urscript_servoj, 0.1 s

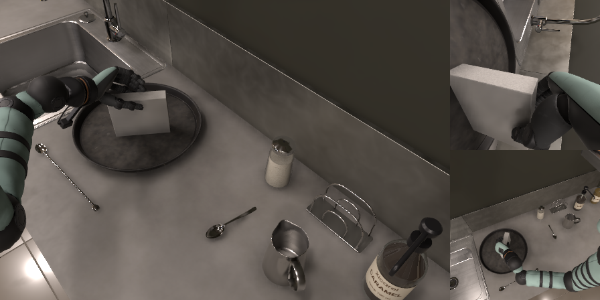R joints -62 -2 100 55 -32 -75, 407 261 114, 70 -44 -56, 53 85 0, 26, tips 16 24 124, 22 65 126, 5 65 125, -12 60 122, -31 60 109. Torso joints 480. Camera 73 -433 733, 46 50 -74, 75 -67 2
servoj([-1.0734, -0.0284, 1.7406, 0.9573, -0.5511, -1.3145])
rq_move(185)
set_thumb([0.016, 0.024, 0.124])
set_index([0.022, 0.065, 0.126])
set_middle([0.005, 0.065, 0.125])
set_ring([-0.012, 0.060, 0.122])
set_little([-0.031, 0.060, 0.109])
set_torso([0.480])

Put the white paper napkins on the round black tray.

servoj([-1.0811, -0.0278, 1.7397, 0.9651, -0.5493, -1.3158])
set_thumb([0.016, 0.023, 0.124])
set_index([0.022, 0.066, 0.126])
set_middle([0.005, 0.066, 0.125])
set_ring([-0.012, 0.061, 0.122])
